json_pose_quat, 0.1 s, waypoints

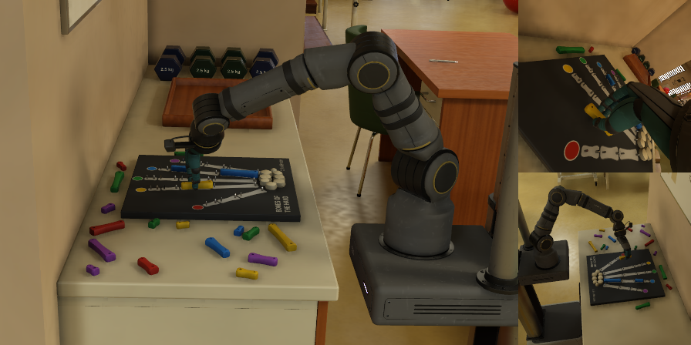R 506 -119 52, 0 -6 -100, 19 -98 6, 10, tips 12 27 104, 17 50 105, 3 49 105. Base. Camera 466 1422 658, -6 -93 -35, -100 5 4
{"arm": {"position": [0.506, -0.119, 0.052], "rotation": [0.031, 0.995, 0.093, 0.000], "gripper": 0.010, "thumb": [0.012, 0.027, 0.104], "index": [0.017, 0.050, 0.105], "middle": [0.003, 0.049, 0.105]}, "base": [0.000, 0.000, 0.000]}

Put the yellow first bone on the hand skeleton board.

{"arm": {"position": [0.511, -0.172, 0.047], "rotation": [0.033, 0.996, 0.089, 0.004], "gripper": 0.000, "thumb": [0.014, 0.036, 0.102], "index": [0.017, 0.045, 0.104], "middle": [0.003, 0.047, 0.104]}, "base": [0.001, 0.001, 0.000]}
